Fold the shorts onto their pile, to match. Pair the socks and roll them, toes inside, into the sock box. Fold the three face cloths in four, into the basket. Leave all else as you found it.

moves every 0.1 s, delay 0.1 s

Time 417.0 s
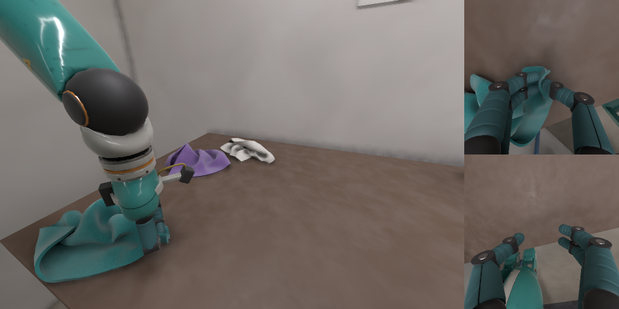C525 R605495262500600500579500439055t500463645i512535647m488535647e619434188 L466561300498600505545506411000t500507641i512490644m488490644e416451310 E525525

L498501503t500486494
L499501503m500512495
Lt500486493m500513495
Lt500486493i500514494
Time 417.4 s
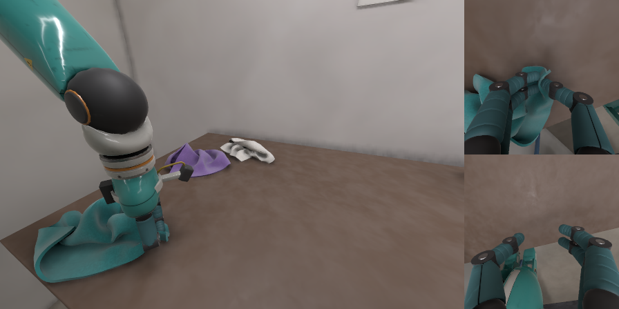C525 R605495262500600500579500439055t500463645i512535647m488535647e619434188 L466561300498600505545506411000t500507642i512490645m488490645e415451310 E525525

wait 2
L500497501
L500492501
L501485501m500514494e498487496
L501480500i500515494
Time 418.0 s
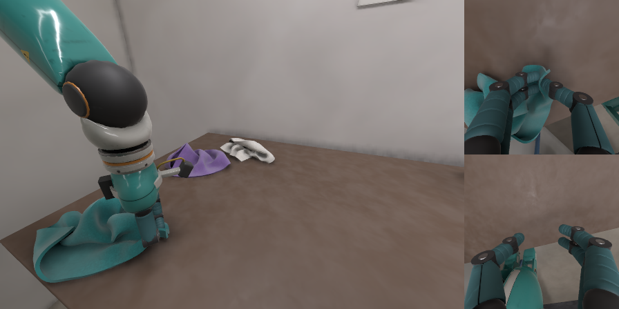C525 R605495262500600500579500439055t500463645i512535647m488535647e619434188 L466558301498600505545506411000t500507642i512489645m488490645e414448309 E525525

L502477500t500485493
L502477500500499500500t500485492
L503477501500493499500
L503478501501487497500t500484492i500516493
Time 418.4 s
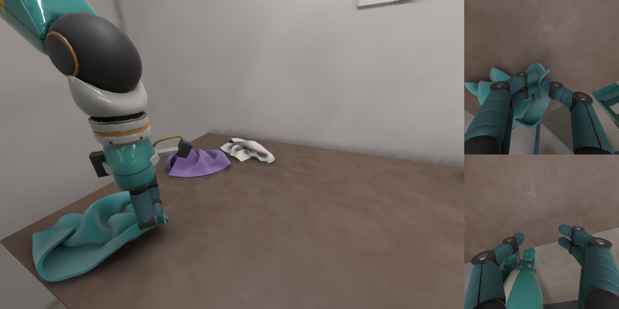C525 R605495262500600500579500439055t500463645i512535647m488535647e619434188 L467547301498600505549505413000t500507642i512490646m488490645e411442306 E525525

L504478501502484496500
L505477502502483496500
L506477503502483496500m500515494e492488492
L507477502502483496500
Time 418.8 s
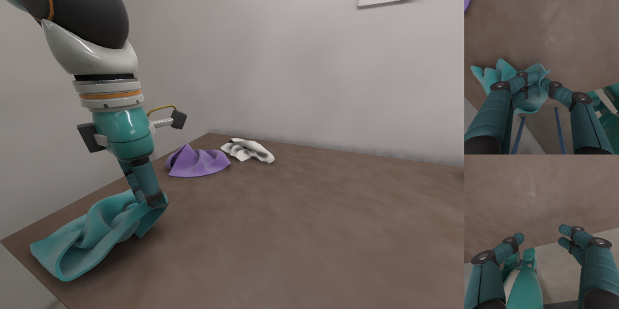C525 R605495262500600500579500439055t500463645i512535647m488535647e619434188 L469537302503600508569504428000t500506643i512490646m488490645e406437302 E525525

L508477502502483496500m500515493
L508476503502483496500t500484491m500515493
L508476504502483496500
L509476504502483496500
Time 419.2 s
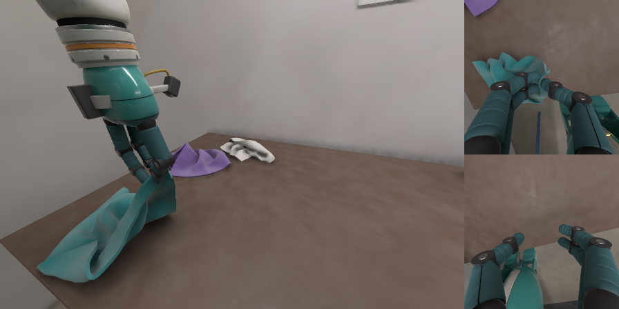C525 R605495262500600500579500439055t500463645i512535647m488535647e619434188 L473527303507599513585501448000t500506643i512490646m488490646e403433299 E525525

L510476503502483496500
L510475503502483496500e502488494
L510476504502483496500e503486494
L511476504502483496500
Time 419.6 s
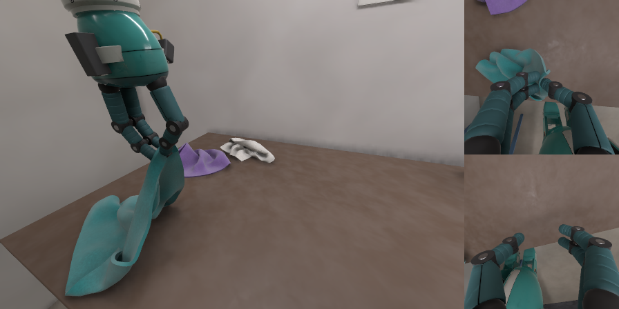C525 R605495262500600500579500439055t500463645i512535647m488535647e619434188 L477516304510598518596496471000t500506642i512490646m488490646e403428297 E525525

L510478503501484496500
L510478504502484496500
L511477504502483494500
L511476504502483492500
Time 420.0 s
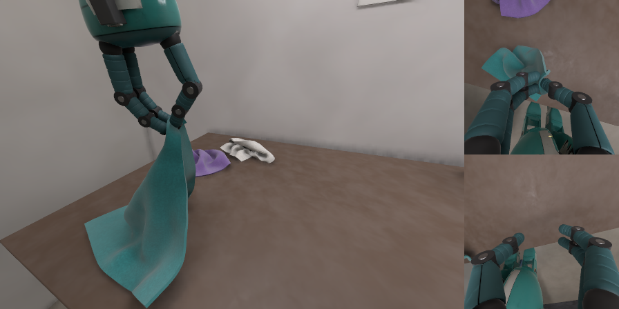C525 R605495262500600500579500439055t500463645i512535647m488535647e619434188 L481506306512597523599489496000t500506642i512490646m488490646e404424295 E525525

L513474504502484491500
L514475504502484491500
L516474504502484491500e504489495
L517473504501484491500e506486494
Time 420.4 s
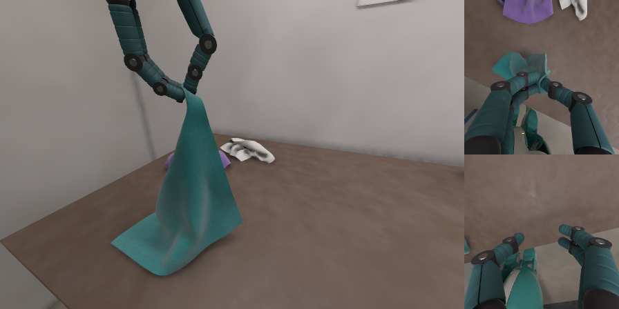C525 R605495262500600500579500439055t500463645i512535647m488535647e619434188 L488495307519594529595475519000t500506642i512490646m488490646e404421293 E525525

L518472504502484490500
L518473504502484491500m500515493
L517473505502484491500
L517475505502484491500
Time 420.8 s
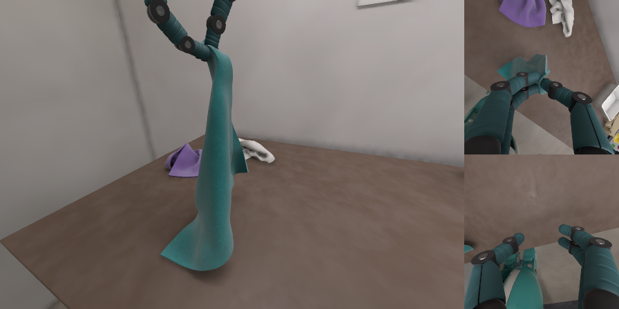C525 R605495262500600500579500439055t500463645i512535647m488535647e619434188 L495483309524590536583462540000t500506642i512490646m488491646e408415291 E525525

L517476504502484490500
L516477503502484490500
L514480503502484491500
L513482503502484491500e513488495
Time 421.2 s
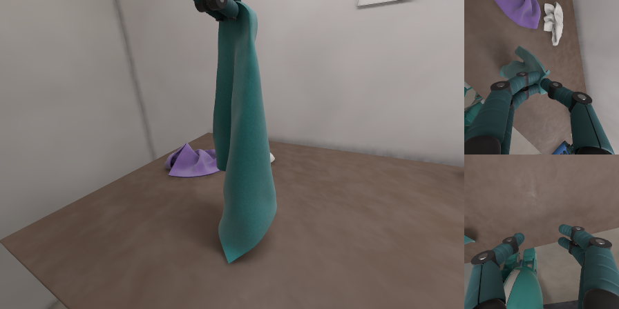C525 R605495262500600500579500439055t500463645i512535647m488535647e619434188 L502473311526585545565450557000t500506642i512490646m488491646e413411289 E525525

L511485503502484490500e511489493
L509487502502484490500
L506494501501484491500
L505491500502485491500
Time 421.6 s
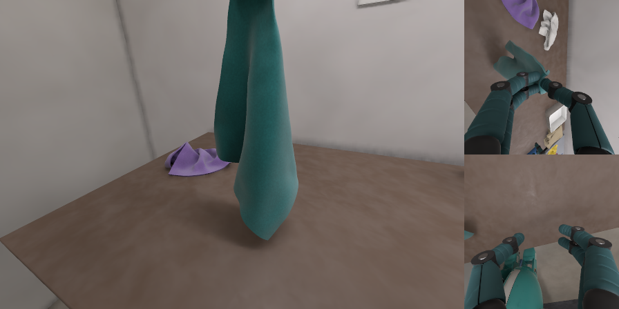C525 R605494262500600500579500439055t500463645i512535647m488535647e619434188 L506466312527580553542441569000t500506642i512491646m488491646e417406287 E525525

L502498500501490495500
hold
L500500500
hold
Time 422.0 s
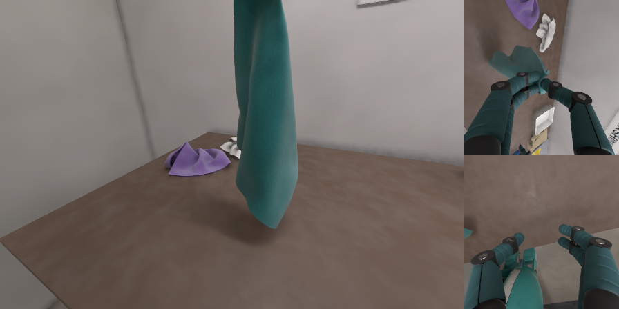C525 R605494262500600500579500439055t500463645i512535647m488535647e619434188 L507466312525579556533438572000t500506642i512491646m488491646e419405287 E525525

hold
hold
E496496
E478483
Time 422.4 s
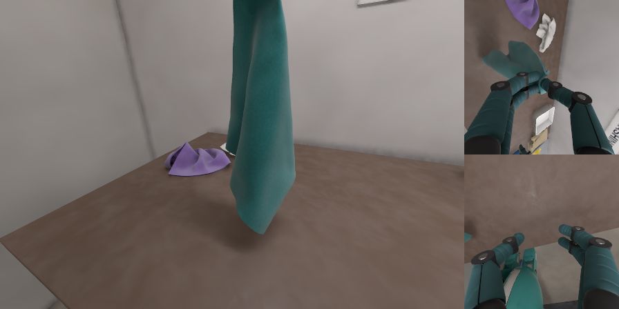C524 R605494262500600500580500439055t500463645i512535647m488535647e619434189 L507466312525579556533438572000t500506642i512491646m488491646e419405286 E525525

E453464
E435450
E437452
hold
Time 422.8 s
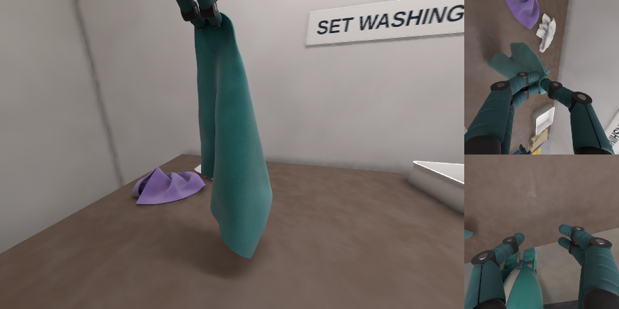C515 R595498284500600500591500459055t500463645i512535647m488535647e625438216 L488470310512579560516439577000t500506642i512491646m488491646e407409266 E512515

hold
hold
hold
hold
